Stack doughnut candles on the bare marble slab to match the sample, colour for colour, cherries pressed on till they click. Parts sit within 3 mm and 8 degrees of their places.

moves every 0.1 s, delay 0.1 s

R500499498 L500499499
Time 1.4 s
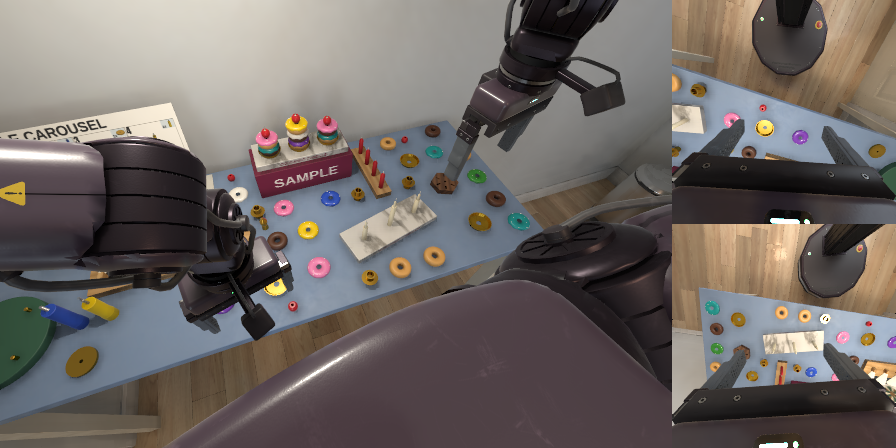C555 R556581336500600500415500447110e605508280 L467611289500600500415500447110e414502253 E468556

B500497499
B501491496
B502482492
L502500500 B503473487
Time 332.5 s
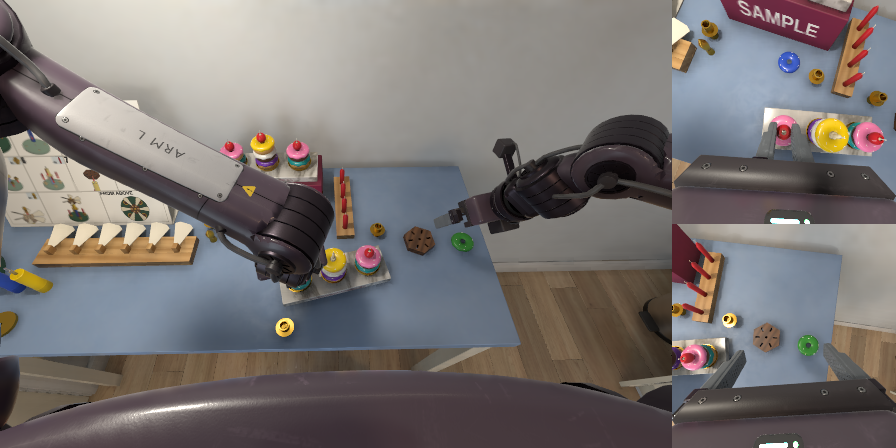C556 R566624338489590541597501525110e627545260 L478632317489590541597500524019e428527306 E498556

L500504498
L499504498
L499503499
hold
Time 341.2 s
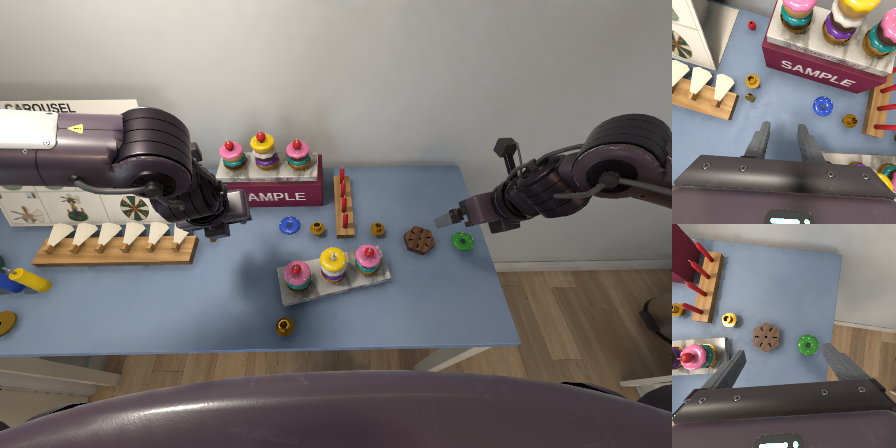C556 R566624338489590541597501525110e627545260 L444623337491591541598500521038e388528283 E498556

L462500526500502500500
L465500528e489512488
L469503532501501500500e495514497
L472507536
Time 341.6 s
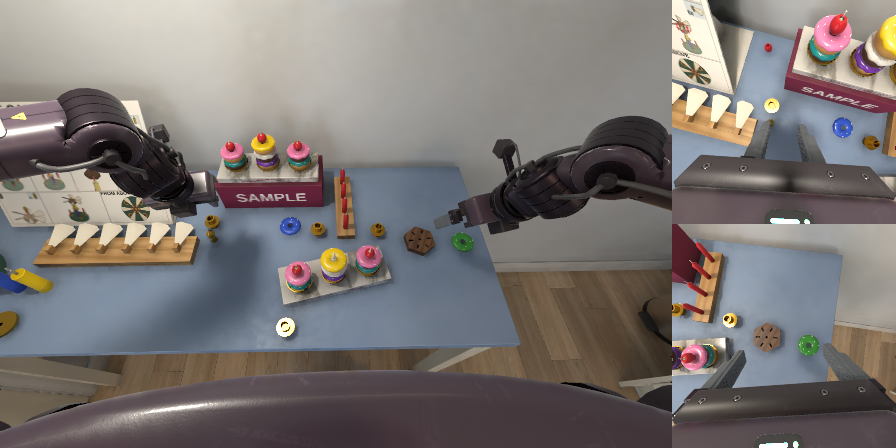C556 R566624338489590541597501525110e627545260 L427623349492591541598500519038e380535274 E498556

L476510539
L480511541
L483512540
L486512538
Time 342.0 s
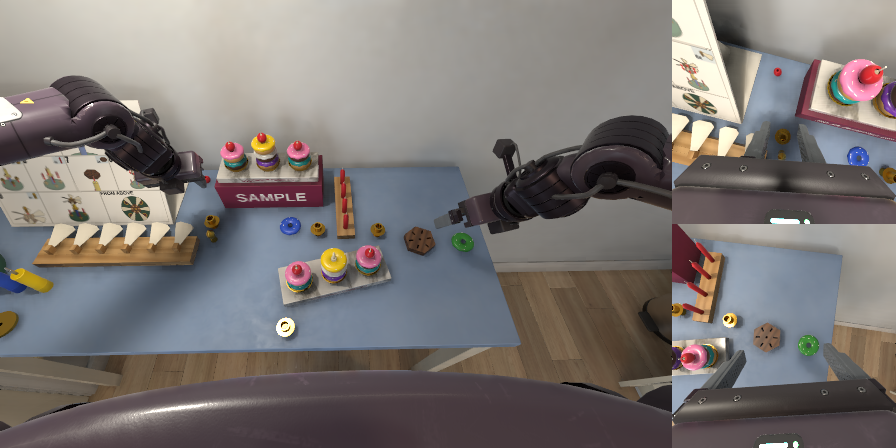C556 R566624338489590541597500525110e627545260 L416628366493591541598500518038e382539279 E498556

L490510534
L493509529
L497507522
L499505516
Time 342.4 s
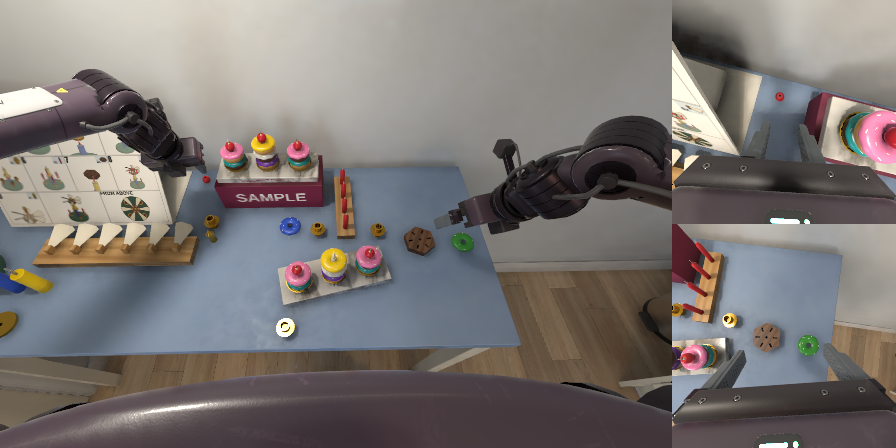C556 R566624338489590541597500525110e627545260 L411633381493591542598500518038e389542288 E498556

L499502511
L499501507
hold
hold
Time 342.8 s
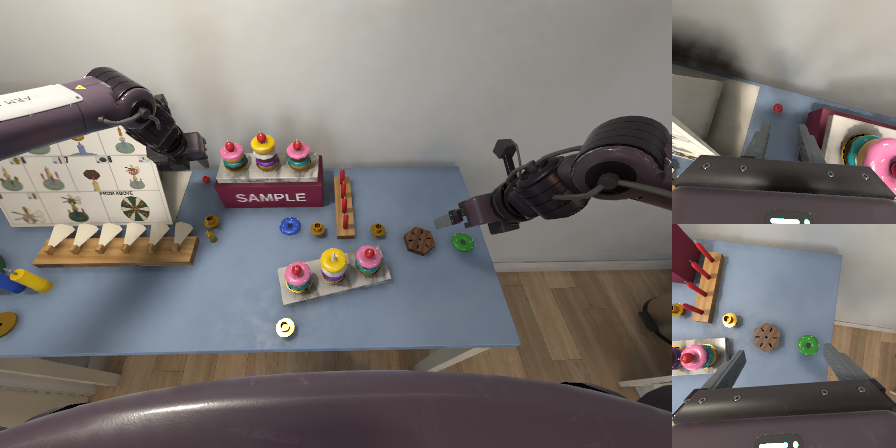C556 R566624338489590541597501525110e627545260 L410635387493591542598500518038e393543292 E498556

hold
L500500499
hold
hold
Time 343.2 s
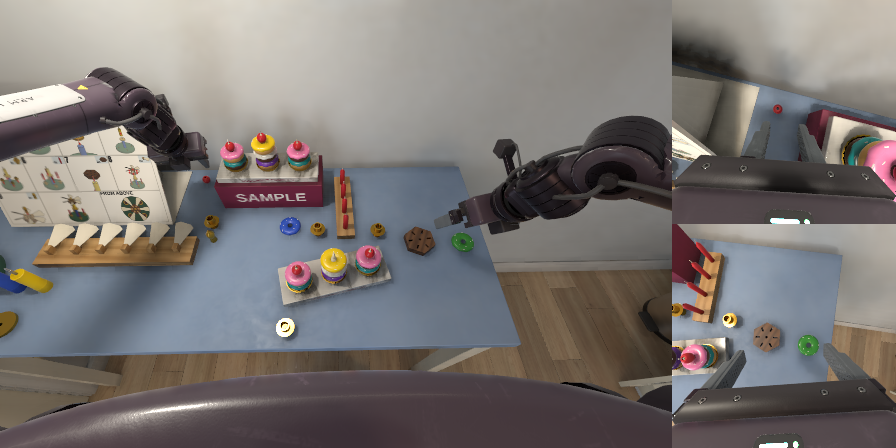C556 R566624338489590541597501525110e627545260 L410635388493590542598500518038e393544292 E498556

L500500499
L499501500
L499502500
L499503500
L499504500
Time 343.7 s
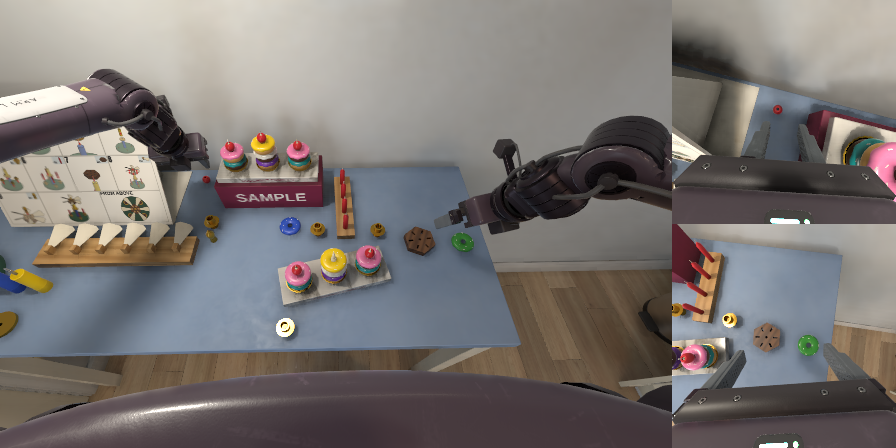C556 R566624338489590541597501525110e627545260 L410636388493590542598500518038e393544293 E498556

L499504501
L499505501
L499505500500501501500
L499504500
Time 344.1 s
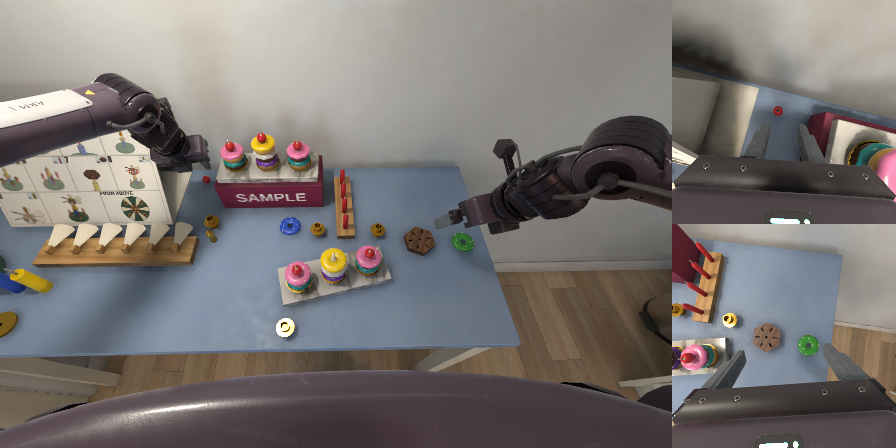C556 R566624338489590541597501525110e627545260 L410638389493590542598500518038e394545293 E498556

L499504501500500500500
L499504501
L498504501
L498504501
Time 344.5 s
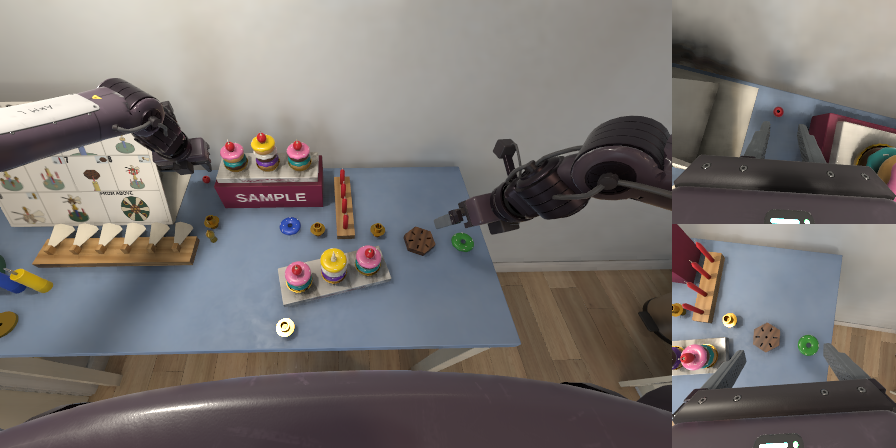C556 R566624338489590541597501525110e627545260 L409641390492591542598500518038e395547294 E498556

L499505500
L499505501
L499504501
L499503501
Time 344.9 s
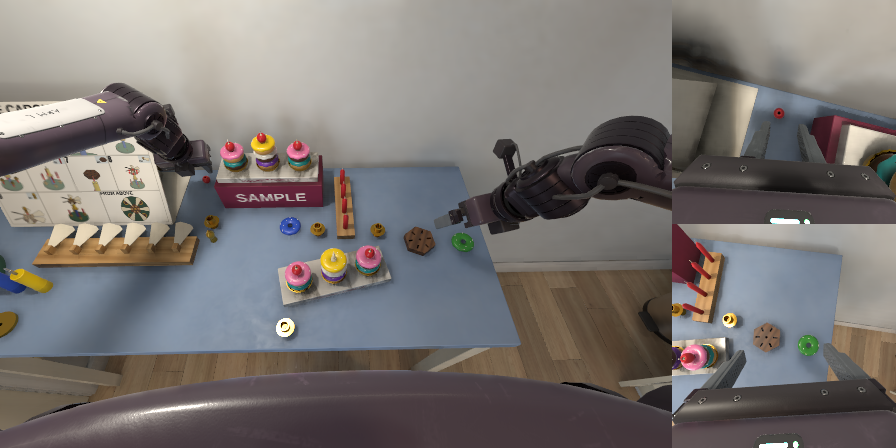C556 R566624338489590541597501525110e627545260 L409643390492591542598500518038e396548295 E498556

L499504500
L499504500
L498504500
L498504501
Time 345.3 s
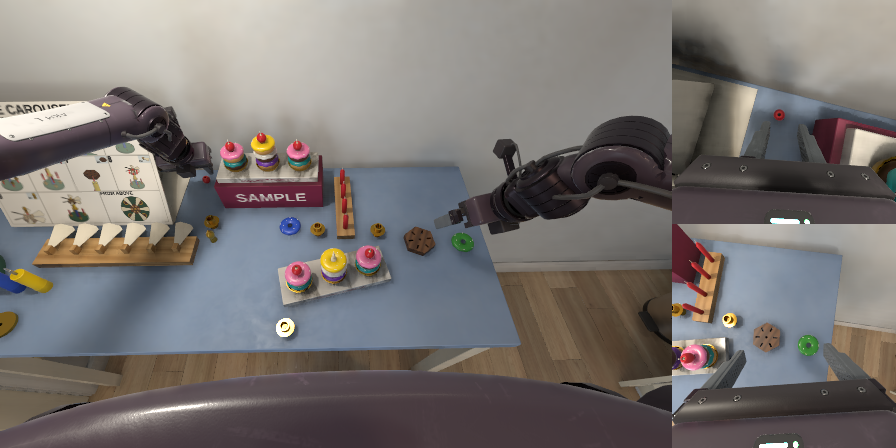C556 R566624338489590541597501525110e627545260 L408645391492591542598500518038e397549296 E498556

L498504501
L499504501
L499504501
L499504501
